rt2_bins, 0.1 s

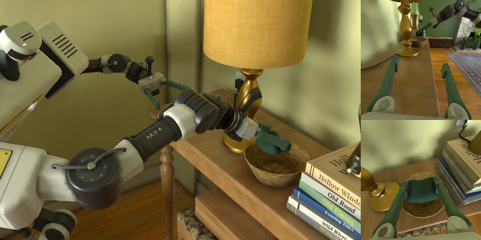R 880 179 874, 67 52 -53, 62 -79 1, 71. L 513 482 815, 76 -65 -7, -65 -74 -15, 124. Camera 852 -882 1500, -20 85 -48, 98 22 -1

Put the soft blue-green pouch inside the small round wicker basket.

0 129 129 126 128 128 128 113 128 128 128 128 128 128 0
